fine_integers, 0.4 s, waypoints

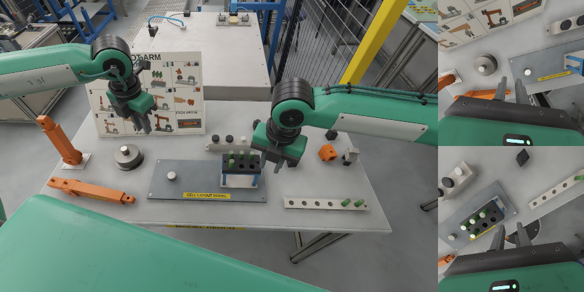R 442 -20 167, -1 -1 -100, -14 -99 1, 27. L 448 347 192, 0 -1 -100, -18 -98 0, 20. Base. Head 17 52. Camera 127 24 622, 59 18 -79, 29 -96 0
44226,-1968,16692,31255,-2230,-98,2652,44803,34710,19247,31240,-2822,73,1957,0,0,0,2962,9060

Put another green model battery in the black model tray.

45630,-16507,13263,31276,2470,-98,2652,44814,34727,19257,31249,-2821,72,1958,-3,6,1,2943,9061
